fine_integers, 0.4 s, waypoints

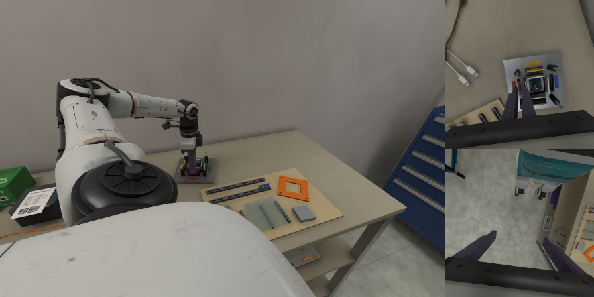R 371 -104 1206, 0 0 -100, 0 100 0, 128. L 195 695 899, 0 0 -100, 35 94 0, 9. Base. Head 70 33. Camera 101 84 1394, 29 79 -54, 94 -34 0
37142,-10356,120555,15,31408,23,12800,19462,69454,89901,-5529,-30915,47,936,0,0,0,12203,5745

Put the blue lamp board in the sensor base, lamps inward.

37122,-10387,120549,14,31406,29,12800,20432,68645,96367,-8475,-30266,-20,1436,-5,-2,1,12191,5745
